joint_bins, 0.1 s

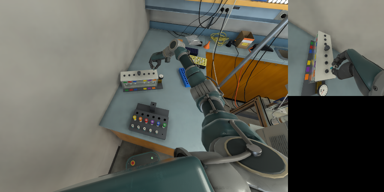R joints 51 31 -30 55 75 -70 -54, 685 -223 188, 4 6 -100, 59 81 7, 6, tips 15 36 124, 24 57 126, 6 58 125, -10 42 58, -22 41 52. Torso joints 911. Base. Head -13 58. Camera 123 -20 737, 51 -11 -85, -22 -98 0

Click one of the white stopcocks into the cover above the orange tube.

133 124 128 117 128 128 122 0 128 128 128 128 128 128 128 128 128 128 128 128 128 128 128 128 128 128 128 128 128
